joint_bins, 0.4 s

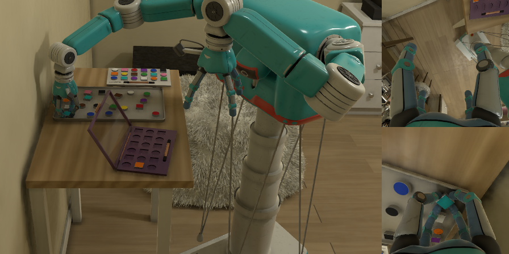R joints 64 53 -74 60 88 -72 72, 556 -408 17, 0 0 -100, 59 -81 0, 24, tips 0 -19 123, 18 0 123, 0 19 123, -20 0 123. L joints 86 59 -46 101 -76 115 -26, 431 243 359, 0 0 -100, 0 -100 0, 126, tips 0 73 123, 73 0 123, 0 -73 123, -73 0 123. Torso joints 455. Base. Camera 1069 1075 911, -49 -70 -52, -84 54 6

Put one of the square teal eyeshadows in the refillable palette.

129 143 130 153 128 124 139 17 128 128 128 127 128 127 128 127 127 129 128 127 128 128 128 128 128 128 128 255 128 128 128 128 128 128 128 128 128 128 128 128 128 128 128 128
